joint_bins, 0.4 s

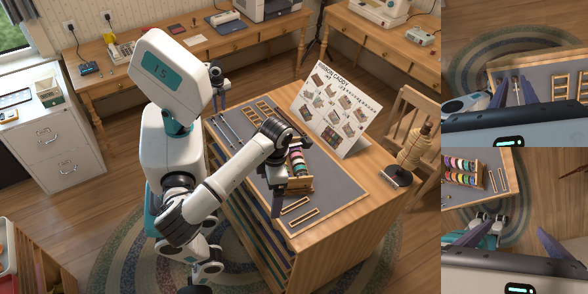R joints -4 137 38 99 -37 105 -146, 326 -296 416, 0 0 -100, 0 -100 0, 128. L joints 112 116 -110 127 82 -96 123, 239 485 69, 0 0 -100, 93 37 0, 34. Torso joints 348. Base. Camera 174 -797 1212, 3 66 -75, 99 -11 -6

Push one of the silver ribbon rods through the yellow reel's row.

128 128 128 128 128 128 128 255 121 126 114 125 119 147 130 67 128 128 128 128
